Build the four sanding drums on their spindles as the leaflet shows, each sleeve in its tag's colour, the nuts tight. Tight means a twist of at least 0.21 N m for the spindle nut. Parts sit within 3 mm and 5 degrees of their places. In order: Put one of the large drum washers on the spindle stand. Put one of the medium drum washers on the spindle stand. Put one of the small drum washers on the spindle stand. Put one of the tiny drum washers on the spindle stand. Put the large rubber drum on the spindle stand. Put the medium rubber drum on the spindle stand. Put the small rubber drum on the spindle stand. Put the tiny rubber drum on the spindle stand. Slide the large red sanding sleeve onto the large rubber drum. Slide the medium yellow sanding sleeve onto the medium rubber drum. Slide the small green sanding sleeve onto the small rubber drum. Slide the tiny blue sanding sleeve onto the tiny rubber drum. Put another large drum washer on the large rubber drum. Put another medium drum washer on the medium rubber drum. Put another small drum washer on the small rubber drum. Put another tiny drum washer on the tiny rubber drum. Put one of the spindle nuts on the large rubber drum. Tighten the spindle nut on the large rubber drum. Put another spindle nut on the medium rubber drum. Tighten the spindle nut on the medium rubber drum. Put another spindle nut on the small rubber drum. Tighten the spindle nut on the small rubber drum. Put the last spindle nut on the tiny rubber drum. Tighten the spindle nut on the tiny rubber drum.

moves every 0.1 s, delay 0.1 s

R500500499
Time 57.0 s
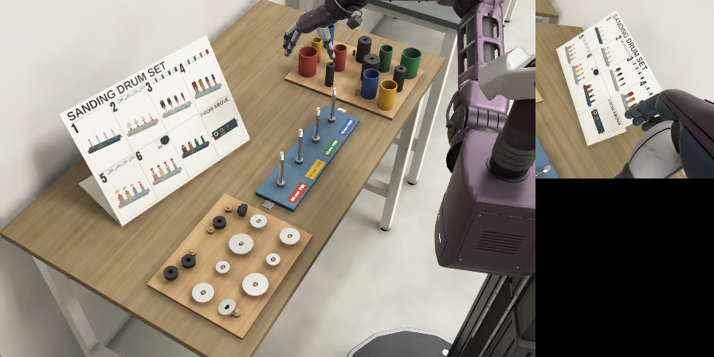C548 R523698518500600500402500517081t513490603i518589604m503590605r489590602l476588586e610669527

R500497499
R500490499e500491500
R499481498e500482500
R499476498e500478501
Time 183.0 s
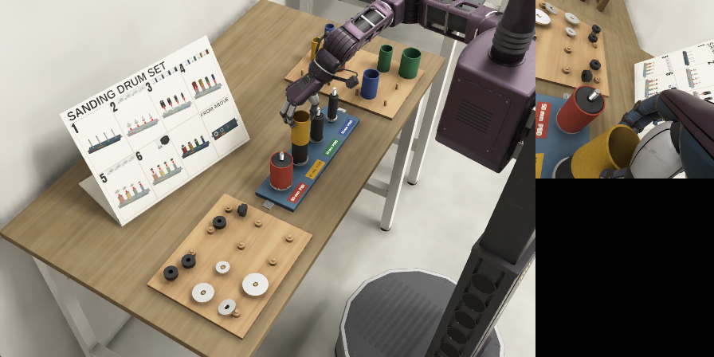C548 R520743513499600499409499459039t513513604i520564605m505564605r492536547l481535543e587700572

Rt501514498
Rt501513498
R500501499i500494499m500494498
R500509499m500495499
R500519499
R500529499t501515498i499493499m500494499
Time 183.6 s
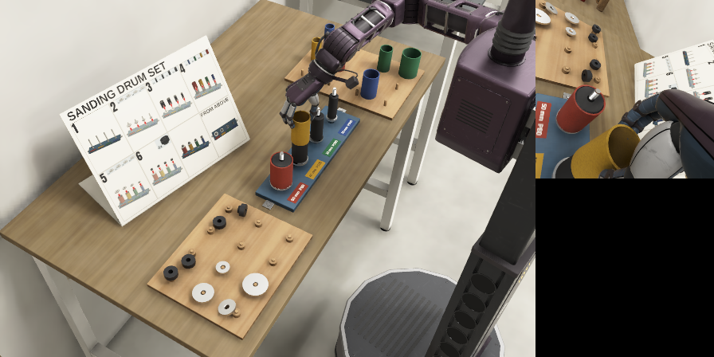C548 R520743513499600499409499459039t513512604i520564605m505564605r492536547l481535543e588700572

R500533499t501518497i499491499m500492498e502517497
R500530499t501520497i499490499m500491498
R500523499t501521496m500490497
R500514498t501520496
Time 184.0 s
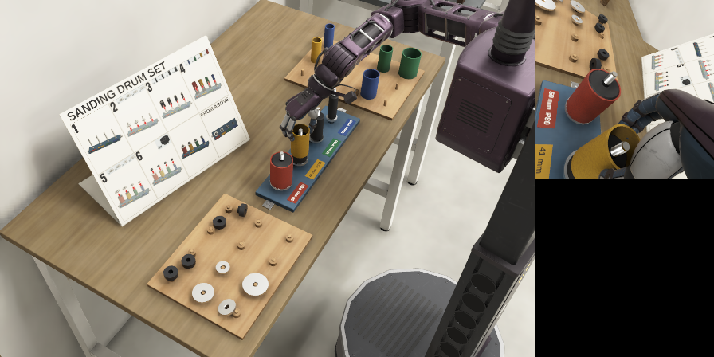C548 R520755514499600499409499459039t513513604i520565605m505564605r492536547l481535543e588707571

R500509498t501517497i499491498m500492498
R500505499t501514498i499492499m500493499
Rt501513498i499493499m500494499
Rt501512498i499494499
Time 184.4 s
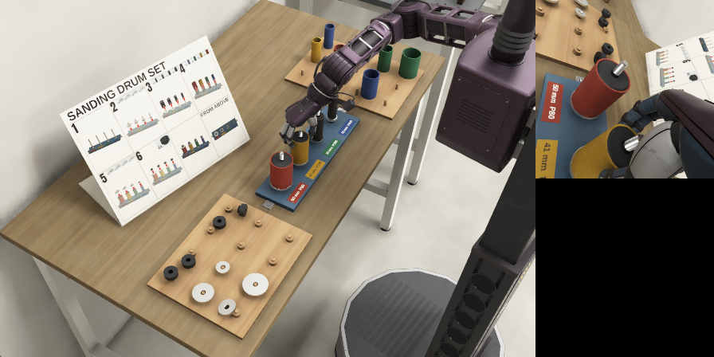C548 R520759513499600499409499459040t513512604i520564605m506564605r492536547l481535543e589710571

hold
Rt501513498
Rt500507500i500497500m500497500
Rt500500501i500500501m500500501
Rt500498500i500502500m500502500
Rt500496500i500504500m500504500
Rt500493499i500508499m500508499r500500501l500500501
Rt500495500r500497503l500500503
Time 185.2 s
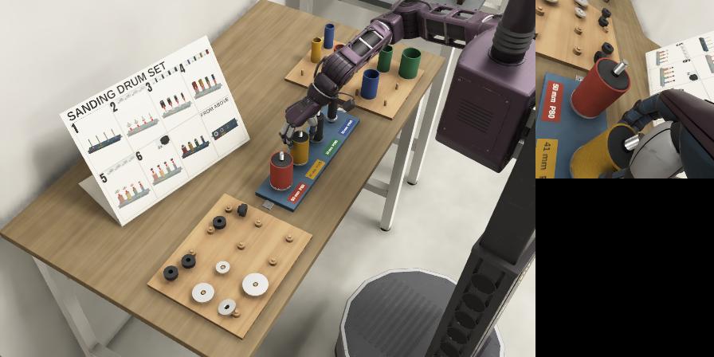C548 R520760514499600499409499459047t513509605i520568606m506568606r492536547l481535543e589710571

Ri500504500m500504500r500499505l500499503
Rr500499503l501498505
R500492498t500501500r500500502l501499503
R500479498r500501503
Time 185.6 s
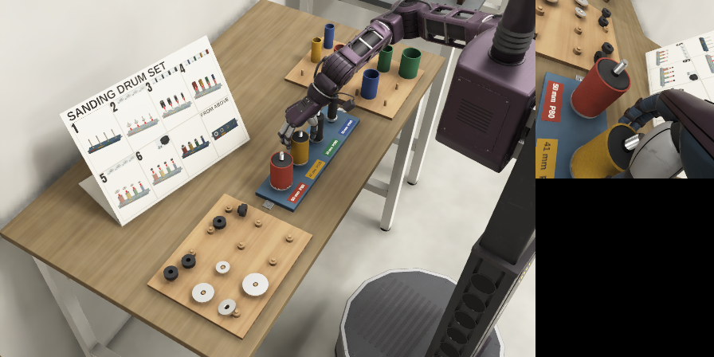C548 R520760514499600499409499459056t513505605i520574605m506573605r492534551l481534546e589710571

R503466503l500500501
R508457510r500500503l500500501
R516463522500501500500
R525477535500502500500l500500501e533482525
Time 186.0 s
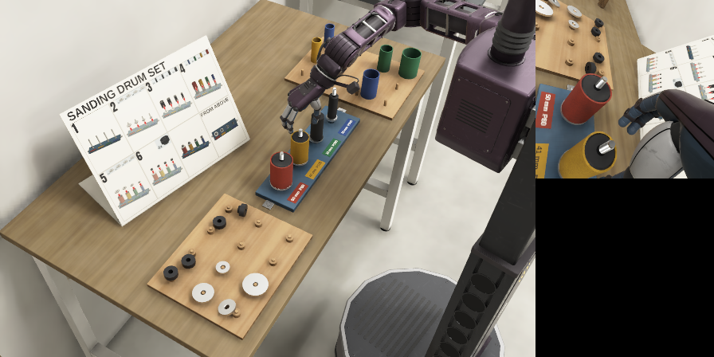C548 R521746516499600499409498460055t513505605i520573605m506573605r492534554l482534549e590703573

R531491545500503499500e545489528
R533498548500503499500e549493525
R533500548l501499501
R533500547500502499500
